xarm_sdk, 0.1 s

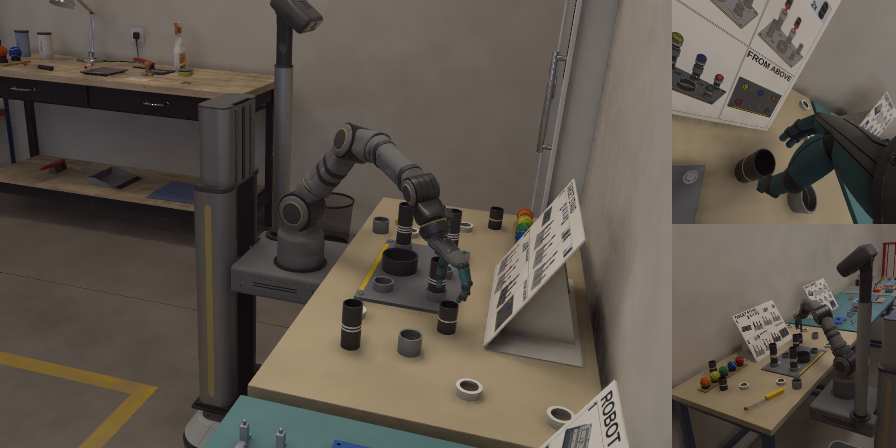R 505 -345 96, 0 0 -100, 77 -63 0, 56, tips 13 5 105, 18 73 105, 3 73 106. Base. Camera 594 -1607 701, -25 90 -36, 96 28 5
arm.set_servo_cartesian([504.9, -345.1, 95.9, -179.7, -0.1, 50.7])
arm.set_gripper_position(587)
arm.move_thumb(12.8, 5.0, 104.6)
arm.move_index(18.2, 73.0, 105.4)
arm.move_middle(3.2, 73.5, 105.5)
base.move(0.0, 0.0, 0.0)

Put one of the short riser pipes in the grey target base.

arm.set_servo_cartesian([505.9, -346.8, 92.0, -180.0, 0.2, 50.0])
arm.set_gripper_position(590)
arm.move_thumb(12.9, 4.3, 104.6)
arm.move_index(18.2, 73.2, 105.4)
arm.move_middle(3.2, 73.7, 105.5)
